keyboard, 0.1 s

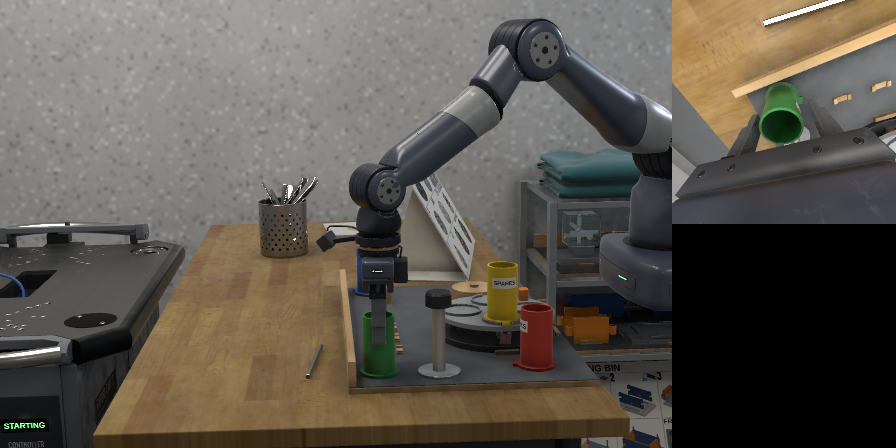R 55 452 1485, 0 100 0, 6 0 100, 68. Base. Camera 534, -1 19 98, 100 3 0

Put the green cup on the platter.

> x5
